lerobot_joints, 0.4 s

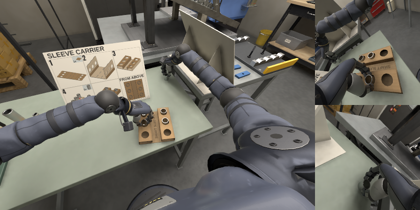R joints 47 44 -30 73 48 -67 9, 668 -403 39, 0 0 -100, 100 0 0, 24, tips 15 28 124, 24 67 126, 6 68 125, -10 40 65, -21 39 59. L joints 75 14 -89 101 73 -53 3, 413 -129 44, 0 0 -100, -9 100 0, 24, tips 15 -27 124, 24 -65 126, 7 -66 126, -10 -43 56, -22 -42 51. Torso joints 679. Base. Camera 117 -37 535, 56 -30 -77, -48 -88 0
{"right_j1.pos": 47.0, "right_j2.pos": 44.0, "right_j3.pos": -30.4, "right_j4.pos": 72.9, "right_j5.pos": 47.6, "right_j6.pos": -66.8, "right_j7.pos": 8.8, "right_grip.pos": 25, "right_thumb_x.pos": 15.2, "right_thumb_y.pos": 28.3, "right_thumb_z.pos": 124.3, "right_index_x.pos": 23.7, "right_index_y.pos": 66.9, "right_index_z.pos": 125.5, "right_middle_x.pos": 6.3, "right_middle_y.pos": 68.1, "right_middle_z.pos": 125.3, "right_ring_x.pos": -9.7, "right_ring_y.pos": 40.2, "right_ring_z.pos": 65.2, "right_little_x.pos": -21.0, "right_little_y.pos": 39.4, "right_little_z.pos": 58.7, "left_j1.pos": 74.7, "left_j2.pos": 14.1, "left_j3.pos": -89.2, "left_j4.pos": 101.2, "left_j5.pos": 73.2, "left_j6.pos": -52.8, "left_j7.pos": 2.7, "left_grip.pos": 25, "left_thumb_x.pos": 14.9, "left_thumb_y.pos": -26.6, "left_thumb_z.pos": 124.5, "left_index_x.pos": 24.3, "left_index_y.pos": -64.7, "left_index_z.pos": 125.7, "left_middle_x.pos": 6.8, "left_middle_y.pos": -65.7, "left_middle_z.pos": 125.6, "left_ring_x.pos": -10.0, "left_ring_y.pos": -43.2, "left_ring_z.pos": 55.7, "left_little_x.pos": -22.0, "left_little_y.pos": -41.9, "left_little_z.pos": 50.7, "t1.pos": 678.7, "forward.pos": 0.0, "left.pos": 0.0, "turn_left.pos": 0.0}

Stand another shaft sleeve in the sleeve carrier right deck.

{"right_j1.pos": 47.1, "right_j2.pos": 44.0, "right_j3.pos": -30.4, "right_j4.pos": 72.8, "right_j5.pos": 47.6, "right_j6.pos": -66.8, "right_j7.pos": 8.8, "right_grip.pos": 8, "right_thumb_x.pos": 16.7, "right_thumb_y.pos": 44.2, "right_thumb_z.pos": 119.3, "right_index_x.pos": 22.7, "right_index_y.pos": 57.8, "right_index_z.pos": 122.5, "right_middle_x.pos": 6.3, "right_middle_y.pos": 59.0, "right_middle_z.pos": 122.2, "right_ring_x.pos": -9.7, "right_ring_y.pos": 40.1, "right_ring_z.pos": 61.0, "right_little_x.pos": -20.1, "right_little_y.pos": 40.5, "right_little_z.pos": 54.7, "left_j1.pos": 74.4, "left_j2.pos": 14.1, "left_j3.pos": -89.3, "left_j4.pos": 101.3, "left_j5.pos": 72.8, "left_j6.pos": -52.8, "left_j7.pos": 2.9, "left_grip.pos": 36, "left_thumb_x.pos": 14.6, "left_thumb_y.pos": -20.6, "left_thumb_z.pos": 124.3, "left_index_x.pos": 24.1, "left_index_y.pos": -72.0, "left_index_z.pos": 125.4, "left_middle_x.pos": 6.7, "left_middle_y.pos": -72.8, "left_middle_z.pos": 125.4, "left_ring_x.pos": -10.1, "left_ring_y.pos": -42.3, "left_ring_z.pos": 57.6, "left_little_x.pos": -21.8, "left_little_y.pos": -40.9, "left_little_z.pos": 52.7, "t1.pos": 678.0, "forward.pos": 0.2, "left.pos": 0.0, "turn_left.pos": 0.0}
